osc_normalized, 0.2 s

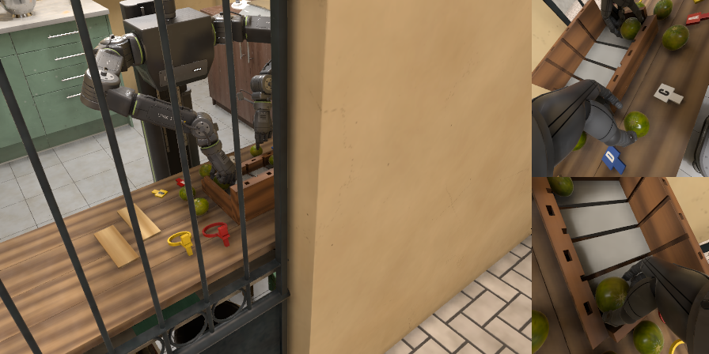R 535 -111 54, -26 -14 -96, 83 47 -29, 35, tips 12 6 105, 12 72 105, 5 36 61, -8 34 54, -18 33 49. L 422 106 64, -22 -1 -98, -84 50 18, 28, tips 13 -11 104, 13 -67 106, 5 -36 61, -8 -34 55, -18 -33 49. Base. Camera 1519 -639 841, -67 47 -57, 59 80 -3

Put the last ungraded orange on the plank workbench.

[0.012, 0.005, 0.048, 0.000, 0.000, 0.000, 0.52, 0.003, 0.015, 0.000, 0.001, -0.020, -0.003, 0.000, 0.000, -0.008, 0.000, 0.000, 0.000, 0.000, 0.000, 0.000, 0.087, -0.014, 0.103, 0.047, 0.003, -0.122, 0.37, 0.000, -0.006, 0.000, 0.000, 0.000, 0.000, 0.000, 0.000, 0.000, 0.000, 0.000, 0.000, 0.001, -0.001, 0.006, 0.000, 0.000, 0.000]
